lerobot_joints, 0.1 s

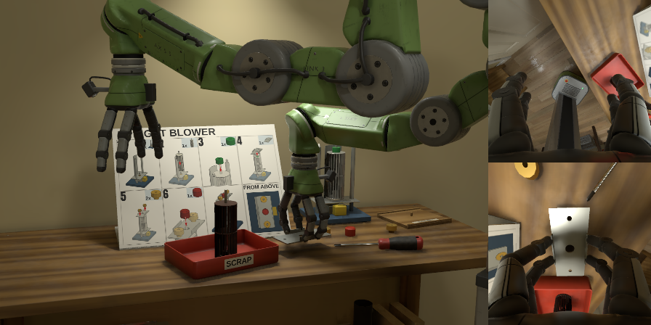R joints -7 -22 63 51 144 111 -16, 462 -151 895, 0 0 -100, -97 23 0, 51, tips 18 -33 146, 18 34 146, -18 34 146, -18 -33 146. L joints 11 -8 87 35 116 152 -138, 517 280 1113, 0 0 -100, 45 -89 0, 126, tips 18 74 147, 18 -74 147, -18 -74 147, -18 74 147. Torso joints 847. Base. Camera -372 916 1298, 68 -71 -18, -72 -69 0
{"right_j1.pos": -6.9, "right_j2.pos": -22.0, "right_j3.pos": 62.9, "right_j4.pos": 50.8, "right_j5.pos": 143.9, "right_j6.pos": 111.3, "right_j7.pos": -15.9, "right_grip.pos": 40, "right_thumb_x.pos": 18.3, "right_thumb_y.pos": -32.7, "right_thumb_z.pos": 146.1, "right_index_x.pos": 18.4, "right_index_y.pos": 33.9, "right_index_z.pos": 146.0, "right_middle_x.pos": -18.4, "right_middle_y.pos": 33.6, "right_middle_z.pos": 146.3, "right_ring_x.pos": -18.4, "right_ring_y.pos": -33.1, "right_ring_z.pos": 146.3, "left_j1.pos": 10.9, "left_j2.pos": -7.8, "left_j3.pos": 87.4, "left_j4.pos": 34.8, "left_j5.pos": 116.4, "left_j6.pos": 152.3, "left_j7.pos": -138.0, "left_grip.pos": 100, "left_thumb_x.pos": 18.4, "left_thumb_y.pos": 74.0, "left_thumb_z.pos": 146.6, "left_index_x.pos": 18.4, "left_index_y.pos": -74.1, "left_index_z.pos": 146.5, "left_middle_x.pos": -18.4, "left_middle_y.pos": -74.1, "left_middle_z.pos": 146.5, "left_ring_x.pos": -18.4, "left_ring_y.pos": 74.1, "left_ring_z.pos": 146.5, "t1.pos": 847.5, "forward.pos": 0.0, "left.pos": 0.0, "turn_left.pos": 0.0}

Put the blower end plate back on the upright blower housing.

{"right_j1.pos": -6.0, "right_j2.pos": -25.2, "right_j3.pos": 71.7, "right_j4.pos": 50.4, "right_j5.pos": 139.8, "right_j6.pos": 119.0, "right_j7.pos": -19.4, "right_grip.pos": 28, "right_thumb_x.pos": 18.3, "right_thumb_y.pos": -20.1, "right_thumb_z.pos": 142.9, "right_index_x.pos": 18.4, "right_index_y.pos": 14.2, "right_index_z.pos": 141.5, "right_middle_x.pos": -18.4, "right_middle_y.pos": 13.8, "right_middle_z.pos": 141.7, "right_ring_x.pos": -18.4, "right_ring_y.pos": -13.5, "right_ring_z.pos": 141.7, "left_j1.pos": 10.9, "left_j2.pos": -7.9, "left_j3.pos": 87.4, "left_j4.pos": 34.9, "left_j5.pos": 116.4, "left_j6.pos": 152.3, "left_j7.pos": -138.0, "left_grip.pos": 100, "left_thumb_x.pos": 18.4, "left_thumb_y.pos": 74.0, "left_thumb_z.pos": 146.6, "left_index_x.pos": 18.4, "left_index_y.pos": -74.1, "left_index_z.pos": 146.5, "left_middle_x.pos": -18.4, "left_middle_y.pos": -74.1, "left_middle_z.pos": 146.5, "left_ring_x.pos": -18.4, "left_ring_y.pos": 74.1, "left_ring_z.pos": 146.5, "t1.pos": 847.5, "forward.pos": 0.0, "left.pos": 0.0, "turn_left.pos": 0.0}
